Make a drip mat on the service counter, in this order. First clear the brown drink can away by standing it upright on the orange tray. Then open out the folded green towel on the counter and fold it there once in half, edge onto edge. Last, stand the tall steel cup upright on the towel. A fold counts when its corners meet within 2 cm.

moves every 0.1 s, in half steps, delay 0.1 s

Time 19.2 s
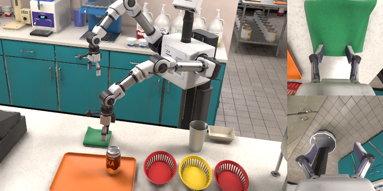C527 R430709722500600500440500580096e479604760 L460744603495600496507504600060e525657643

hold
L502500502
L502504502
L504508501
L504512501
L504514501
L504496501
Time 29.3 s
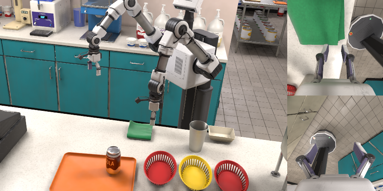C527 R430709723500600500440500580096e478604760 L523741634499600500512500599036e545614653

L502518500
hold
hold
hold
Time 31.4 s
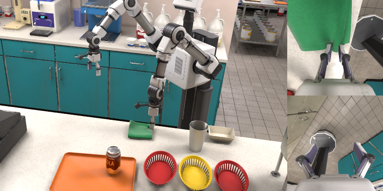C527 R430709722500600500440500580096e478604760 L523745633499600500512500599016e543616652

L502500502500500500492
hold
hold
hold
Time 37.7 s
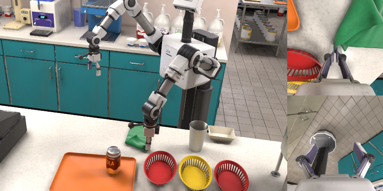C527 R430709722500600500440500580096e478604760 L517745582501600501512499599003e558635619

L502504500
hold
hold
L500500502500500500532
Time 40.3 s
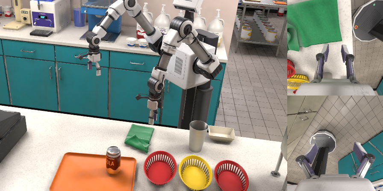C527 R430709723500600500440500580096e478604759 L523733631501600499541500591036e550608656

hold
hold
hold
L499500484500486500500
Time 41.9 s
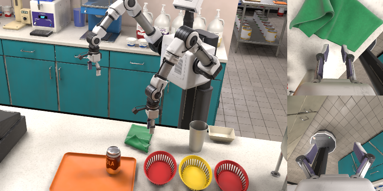C527 R430709722500600500440500580096e478604760 L519736610500600501470499595036e557617634

L493504459498462500500
L493504459498462500500
L496504460498462498500
L494504460498464500500
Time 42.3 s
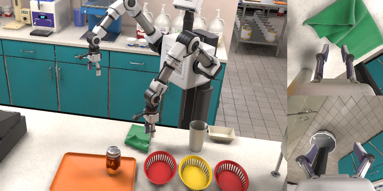C527 R430709722500600500440500580096e478604760 L518737601500600501446499584036e558621629

L494508462500464500500
L495516466500466500500
L498524472498472500500
L499528484498484500500
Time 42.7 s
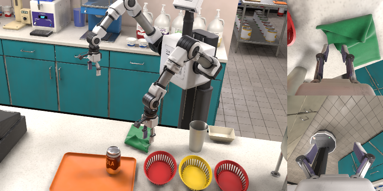C527 R430709722500600500440500580096e478604760 L516740593500600501427499568036e557627625

L499526492
L500516500
hold
hold
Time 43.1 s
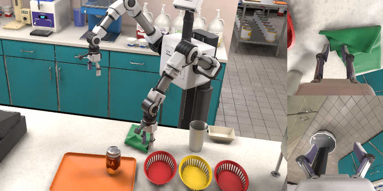C527 R430709722500600500440500580096e478604760 L516745591500600501424500565036e556630623

hold
hold
L502500500
L502506502
L502510502
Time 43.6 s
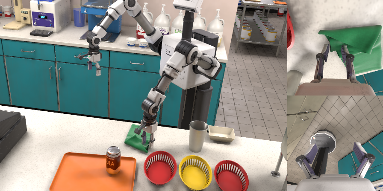C527 R430709722500600500440500580096e478604760 L516745591500600500424500565036e556630623

L500510502
L500510502
L502496502
hold
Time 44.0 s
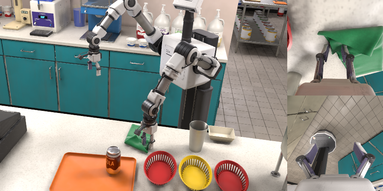C527 R430709723500600500440500580096e478604760 L516746592500600500424500565036e556631623

hold
hold
hold
hold
L500500502500500500464
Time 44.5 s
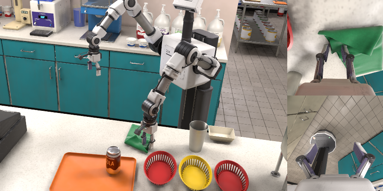C527 R430709722500600500440500580096e478604760 L516746591500600500424500565036e556630623

hold
hold
hold
hold
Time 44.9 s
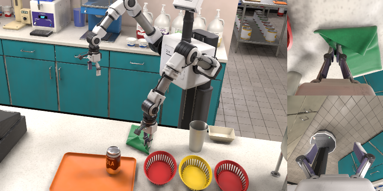C527 R430709722500600500440500580096e478604760 L516746591500600501424500565004e556631623

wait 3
L495478505500514500500
L485458510500528500500
L476446514498536500500
L472446517498538500500
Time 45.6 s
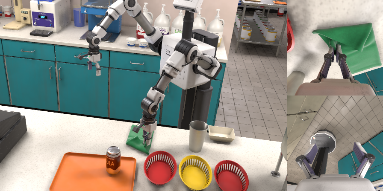C527 R430709722500600500440500580096e478604760 L514741592500600500432500574004e555627626

L466450517500538500500
L464456516502538500500
L460460514502538500500
L456462515500538500500
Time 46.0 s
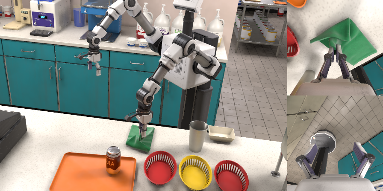C527 R430709722500600500440500580096e478604760 L507731595501600500454500589004e552623633

L452466516500538500500
L450472514500538502500
L447478512500538502500
L445484509500538502500
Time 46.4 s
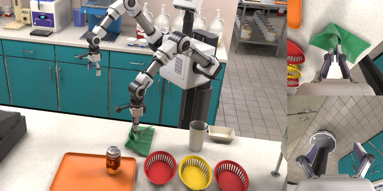C527 R430709722500600500440500580096e478604760 L496725598501600500479500598004e546624638

L446490505498538500500
L448496502496538503500
L449502498494538503500
L448506494492538503500
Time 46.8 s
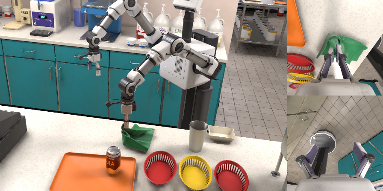C527 R430709722500600500440500580096e478604760 L485723599500600498506502600004e539629641

L447512488492536503500
L447518486493536505500
L447522486493538505500
L449522486491538506500
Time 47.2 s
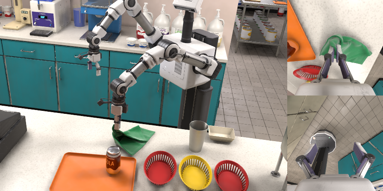C527 R430709722500600500440500580096e479604760 L474726596498600494531506595004e533639641

L451524485491538506500
L453526485491536506500
L457530487491536506500
L461534486489534508500
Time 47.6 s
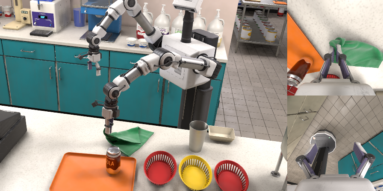C527 R430709722500600500440500580096e479604760 L462732593493599490557513581004e529651640

L468536487485534510500
L472536486484534513500
L474540488484534515500
L476540488484532515500
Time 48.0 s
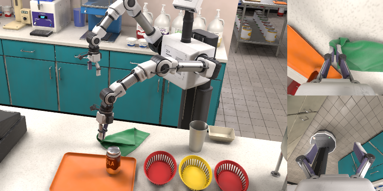C527 R430709722500600500440500580096e479604760 L456739591484597484572523566003e527658640

L482538489486526512500
L487528492489520510500
L495518495493512507500
hold
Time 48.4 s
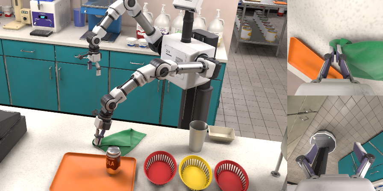C527 R430709723500600500440500580096e478604760 L452744589474594480580533550003e527661639

hold
hold
L502508500505486503500
L502502500509470505500
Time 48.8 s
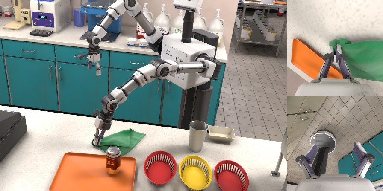C527 R430709723500600500440500580096e478604759 L452744589473594479580534550003e527660639

L502496500511462506500
L502492502511462508500
L503486504511462508500
L503482504511460508500
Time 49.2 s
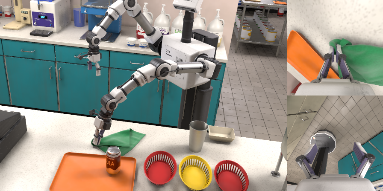C527 R430709722500600500440500580096e478604760 L451743589473594480563533570003e527659639

L500480502511460508500
L500482502509462509500
L498486502509462509500
L498488502511462508500
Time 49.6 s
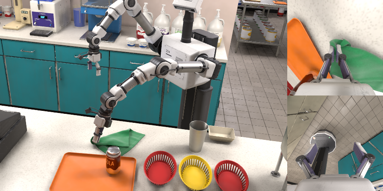C527 R430709722500600500440500580096e479604760 L451740589473594479540530586003e527658640

L498490502512464510500
L498492502510464511500
L498494502510462511500
L498496502510462511500
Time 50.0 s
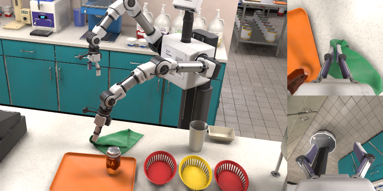C527 R430709722500600500440500580096e479604760 L449739589472594479514525596003e527658640

L500496502510464513500
L500496502510464513500
L498494502510464513500
L498496502510464511500
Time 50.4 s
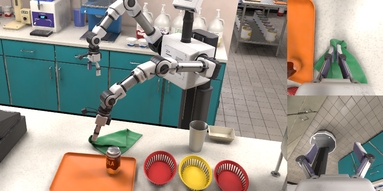C527 R430709722500600500440500580096e479604760 L449738589470593479487518597003e527657640

L498496502510464511500
L498498502510464511500
L498498502510462513500
L498498502510462513500
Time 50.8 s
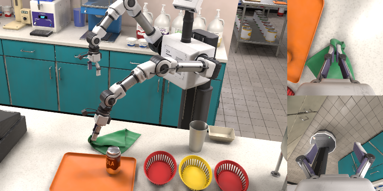C527 R430709722500600500440500580096e479604760 L448738589469592477462510592003e526657641

L496498503510464513500
L494500501510464513500
L486510502508466515500
L478518503507466519500
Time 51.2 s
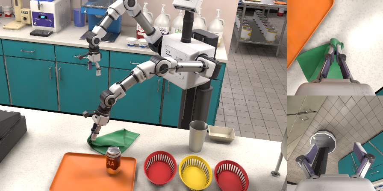C527 R430709722500600500440500580096e479604760 L446738589467591475439499579003e526658641

L476524504505468521500
L476526504506468523500
L481526505505470521500
L482522503503474518500
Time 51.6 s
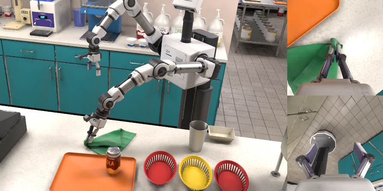C527 R430709722500600500440500580096e479604760 L440744590461587471424486563003e524663642

L490514504502484512500
hold
hold
L502510500502500498500
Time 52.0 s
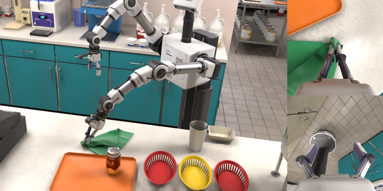C527 R430709723500600500440500580096e478604760 L438745590457584468419480555003e524665643

hold
hold
L504510501
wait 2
L502500500500500500500
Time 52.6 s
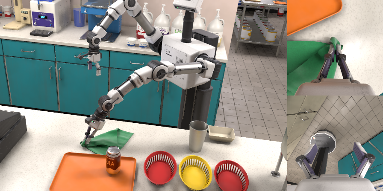C527 R430709723500600500440500580096e478604760 L438745590458585468419480555003e523665643

hold
hold
hold
hold
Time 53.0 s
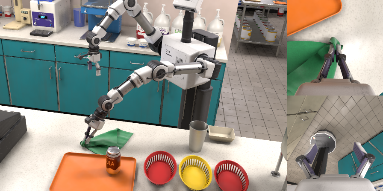C527 R430709723500600500440500580096e478604760 L438744590458585468419480555003e523665643

L504498501500500500500
hold
hold
hold
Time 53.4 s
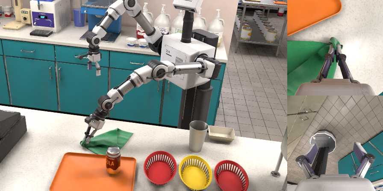C527 R430709722500600500440500580096e478604760 L438744590458585468419480555003e523664643

L504498501
hold
hold
hold
L504500501500500500533
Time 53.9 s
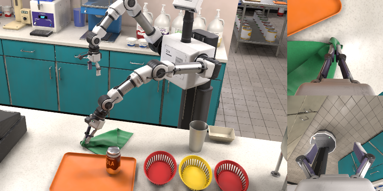C527 R430709722500600500440500580096e479604760 L438744590458585468419480555003e523664643

hold
hold
hold
hold
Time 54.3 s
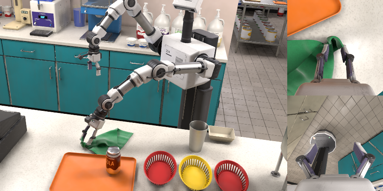C527 R430709723500600500440500580096e479604760 L438743590458585468419480555036e523664643

hold
hold
hold
L513486508
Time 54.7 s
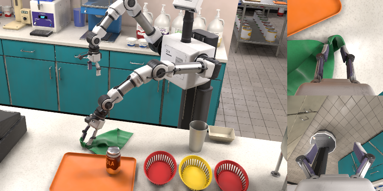C527 R430709723500600500440500580096e478604760 L438744590458585468419480555035e523664643

L525470514502502498500
L538448520
L546438521501506496500
L543450515502514489500
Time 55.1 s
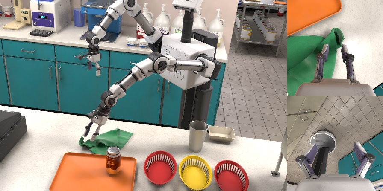C527 R430709722500600500440500580096e479604760 L444735593458585469420481556036e526649646

L537476506505524483500
L536496498507530481500
L536502494505530481500
L540504496505530479500
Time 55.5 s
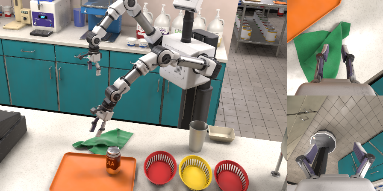C527 R430709722500600500440500580096e478604760 L451733593464591479429488570036e529645643

L540502498505530479500
L540502498505530479500
L540502496505530481500
L540504496505530481500
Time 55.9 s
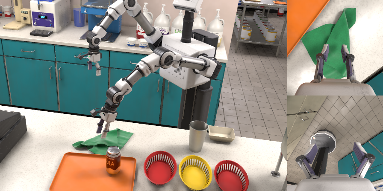C527 R430709723500600500440500580096e479604760 L459734593474596488444495583036e531645639

L540504496505530479500
L540504496503528479500
L538504498503528481500
L540504498505530481500
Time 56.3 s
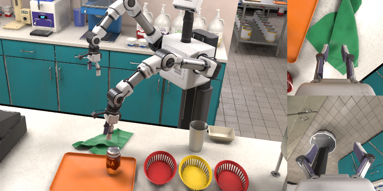C527 R430709722500600500440500580096e478604760 L466735591485599495462499593036e533647636

L540504498505530479500
L538504496503528479500
L536504496503526481500
L524502498502516489500
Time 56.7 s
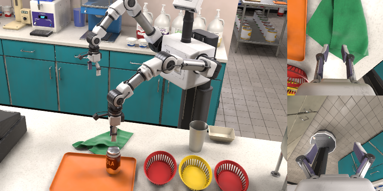C527 R430709722500600500440500580096e479604760 L473736591498600500482500598036e533650634

L512498502501506496500
hold
hold
hold
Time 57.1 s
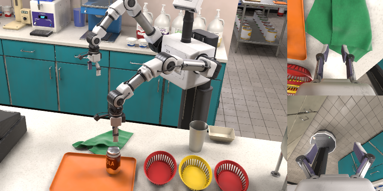C527 R430709722500600500440500580096e479604760 L475736591500600500484500599036e533650634

L502522498
L501544496500498500500
L503550495
L504538497
L504520499498498502500
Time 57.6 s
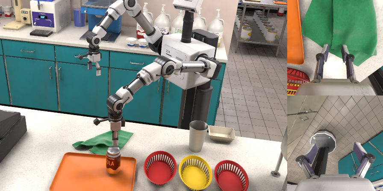C527 R430709722500600500440500580096e479604760 L474744589501600500484500599036e532657633

L502504502
hold
hold
hold
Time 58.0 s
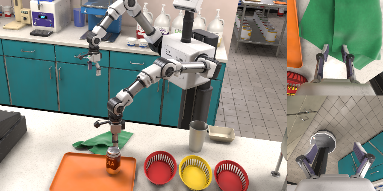C527 R430709722500600500440500580096e479604760 L474745589500600500483500598036e532657633

L502502502
L502506502
L502508502
L504510501
